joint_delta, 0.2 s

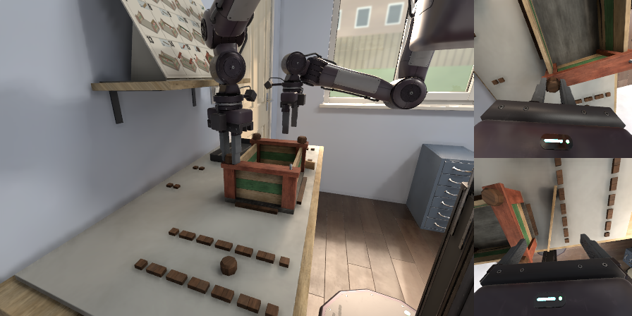R joints 3 -8 -14 105 -20 -110 33, 437 -80 153, 0 0 -100, 0 -100 0, 110. L joints 83 44 -106 86 -69 -4 25, 504 245 135, 0 0 -100, -95 30 0, 26. Torso joints 945. Camera 250 702 323, 43 -83 -34, -89 -45 -3

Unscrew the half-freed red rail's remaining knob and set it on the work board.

R499500500501500500500500 L499501502504498493518474
